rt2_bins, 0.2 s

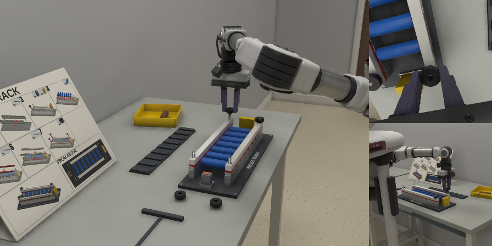R 612 -253 922, 0 1 -100, 91 -42 0, 26. Base. Camera 812 1077 1354, -4 -94 -34, -100 4 -1

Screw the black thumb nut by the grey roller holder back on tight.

0 128 128 127 128 128 128 255 128 128 128
